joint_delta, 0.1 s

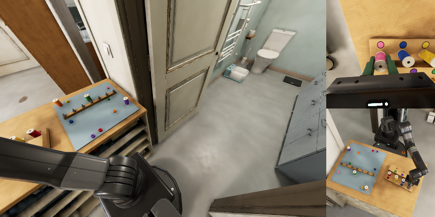R joints -43 57 41 0 83 46, 603 423 73, 0 0 -100, -5 -100 0, 29. Torso joints 396. Base. Head -45 48. Camera -112 -53 576, 47 -47 -74, -71 -71 0

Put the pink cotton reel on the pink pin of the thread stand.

R500504505500490500490 B500500500
